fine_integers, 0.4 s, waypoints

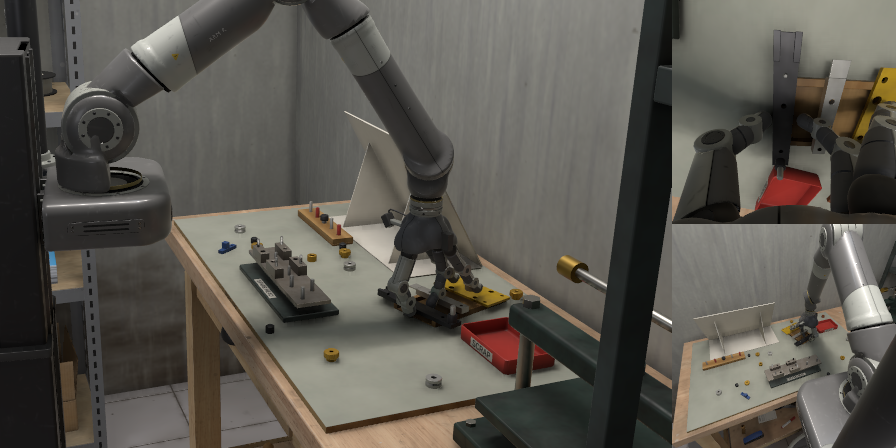R 616 -52 42, 1 1 -100, 90 43 1, 34, tips 0 -29 176, 30 121 161, 0 28 179, -30 121 161. Base. Camera 54 -1498 707, 25 91 -32, 97 -25 3
61573,-5211,4179,16758,26521,204,3415,0,-2916,17603,3034,12060,16063,0,2829,17880,-3034,12060,16062,0,0,0

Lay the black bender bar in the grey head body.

61597,-5219,3976,16578,26238,915,3351,0,-2918,17557,3034,12536,15706,0,2729,17780,-3034,12536,15706,-1,0,0
